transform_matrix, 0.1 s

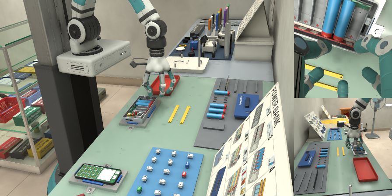R 442 -35 832, 2 -8 -100, 44 89 -6, 61, tips 0 -39 147, 37 -12 147, 23 31 147, -23 31 147, -37 -12 147. Base. Camera 972 -1015 1343, -46 77 -44, 87 48 -7
matrix: -0.896 0.443 0.021 0.442 0.440 0.895 -0.078 -0.035 -0.053 -0.061 -0.997 0.832; gripper: 0.061; thumb: 0.000 -0.039 0.147; index: 0.037 -0.012 0.147; middle: 0.023 0.031 0.147; ring: -0.023 0.031 0.147; little: -0.037 -0.012 0.147
base: 0.000 0.000 0.000

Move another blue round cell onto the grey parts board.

matrix: -0.897 0.443 0.016 0.411 0.440 0.894 -0.084 -0.060 -0.051 -0.068 -0.996 0.830
